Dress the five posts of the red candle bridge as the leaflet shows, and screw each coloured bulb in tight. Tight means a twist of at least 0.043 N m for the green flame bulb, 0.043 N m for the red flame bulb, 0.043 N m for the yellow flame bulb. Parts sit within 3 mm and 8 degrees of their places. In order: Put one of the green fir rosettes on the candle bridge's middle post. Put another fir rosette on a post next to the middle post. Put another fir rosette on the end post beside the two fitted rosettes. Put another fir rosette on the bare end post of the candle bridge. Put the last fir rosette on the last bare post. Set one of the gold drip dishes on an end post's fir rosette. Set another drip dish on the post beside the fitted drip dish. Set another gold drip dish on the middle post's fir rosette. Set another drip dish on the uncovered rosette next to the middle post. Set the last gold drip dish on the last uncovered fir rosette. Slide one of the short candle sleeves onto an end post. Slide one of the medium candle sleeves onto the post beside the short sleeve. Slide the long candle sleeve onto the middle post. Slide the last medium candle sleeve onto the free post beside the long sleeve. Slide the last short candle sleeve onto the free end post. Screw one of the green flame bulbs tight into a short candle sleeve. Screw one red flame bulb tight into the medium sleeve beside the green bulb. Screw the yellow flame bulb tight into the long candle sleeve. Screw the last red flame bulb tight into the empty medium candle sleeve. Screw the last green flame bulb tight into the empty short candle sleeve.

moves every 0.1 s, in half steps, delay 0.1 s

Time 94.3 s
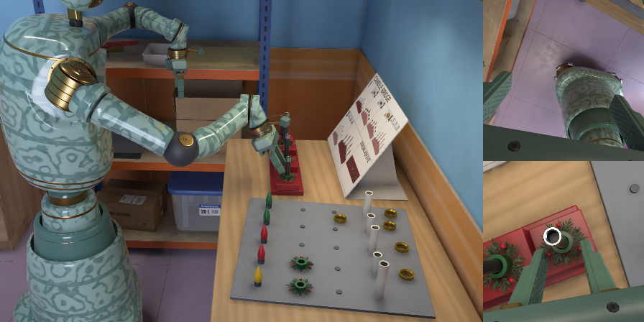C528 R534693605551585488479498402038e464654551 L448672704502600499519499402110e398614757

R427458429500514500500
R431474412499518501500 L499498499
R437484403499520501500
R443492398500520503500
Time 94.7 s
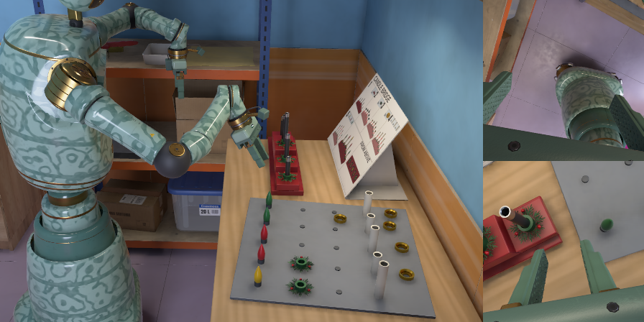C528 R519685590550585483469499405038e458653533 L447672704502600499519498402110e398614757

R446498395500520503500
R448498394499520501500
R443498395499520501500
R441498396499520501500
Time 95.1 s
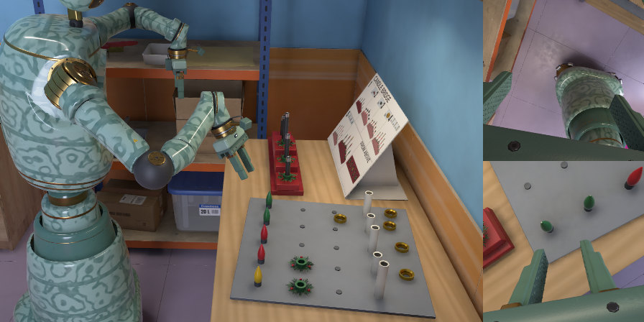C528 R507685568547585476456499410038e448648515 L447672704502600499519498402110e398614757

R441500396499522501500
R439500397500522503500
R438498399500520503500
R437498400499520501500
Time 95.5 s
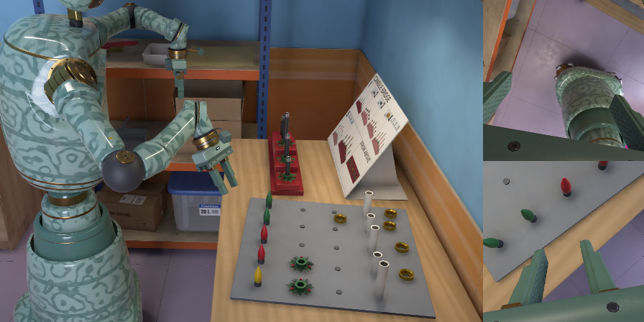C528 R494685547543585470443499418038e433637498 L447672704502600499519498402110e398614757

R435498399499520501500
R434496400499520501500
R433496405499520501500
R431496406500520500500
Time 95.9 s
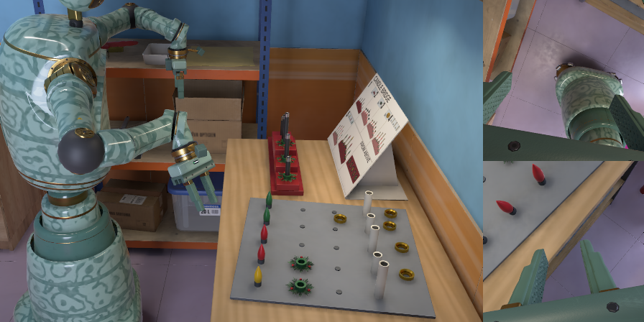C528 R481684526538585463432498426038e416614489 L447672704502600499519499402110e398614757

R430496407501520501500
R427498410501520501500
R426498409499520501500
R424498413499520501500e433428521
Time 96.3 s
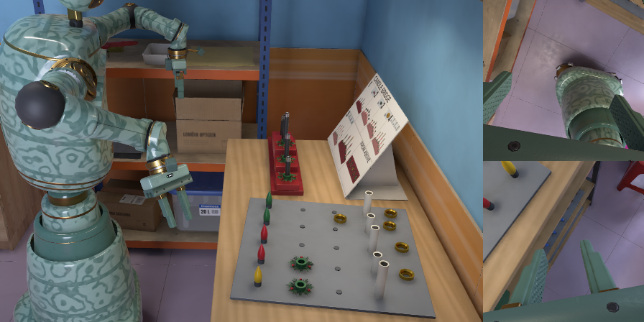C528 R465684507532585459422499437038e401591491 L447672704502600499519499402110e398614757

R422496414500520500500e433440523
R422498414500522500500e436448523
R420498415501520501500e442458526
R420498415500520503500e446466527
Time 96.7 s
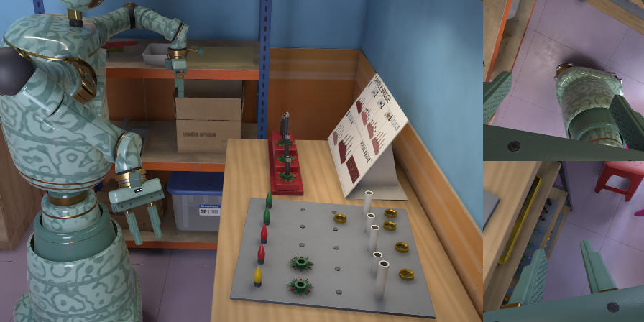C528 R448684488525585454414499450038e387580496 L447672704502600499519499402110e398614757

R420498418499520501500
R420500418500520500500
R422502422500520500500
R431508433499516501500
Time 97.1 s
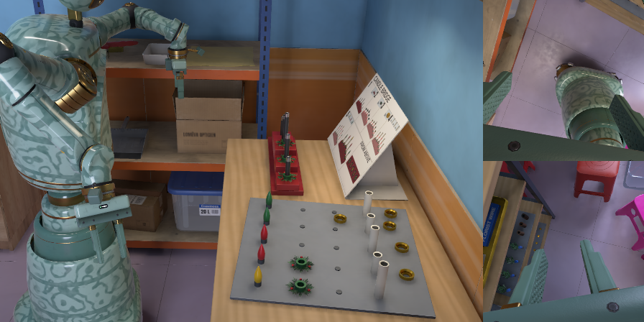C528 R431684471519585452407499462038e378575501 L447672704502600499519499402110e398614757

R443514444499514501500e479506500
R461516462500510500500
R478516480
R491512492
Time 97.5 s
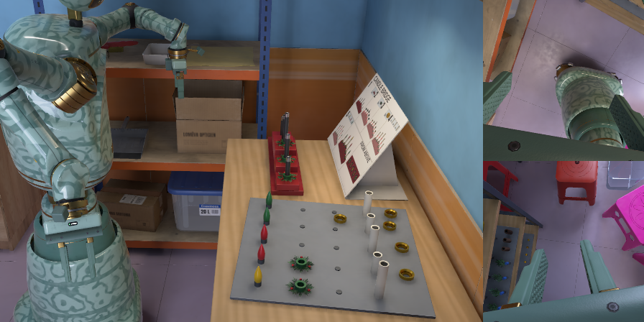C528 R420687461514585450404499471038e375577501 L447672704502600499519499402110e398614757

R497504497499502501500
hold
R500500500500500500500
hold
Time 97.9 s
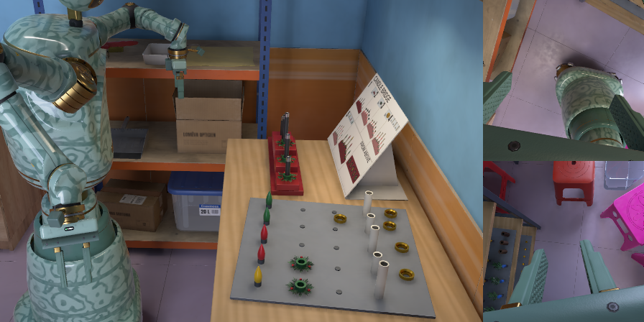C528 R420688460513585449404498472038e375577500 L447672704502600499519499402110e398614757

hold
B500500501
B502497507
B507493519
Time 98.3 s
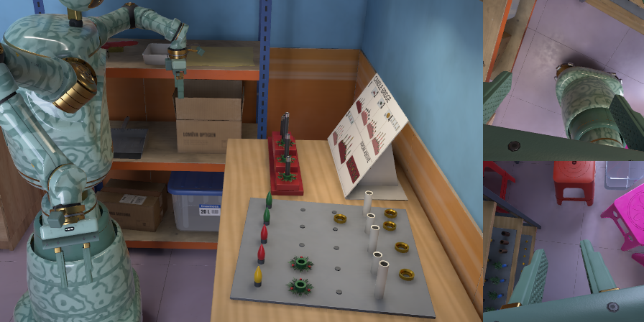C528 R421688460514585450404498470038e376577500 L447672704502600499520499402110e398614756

B512488532
B517483544
R501500501 B521479556
B524476565
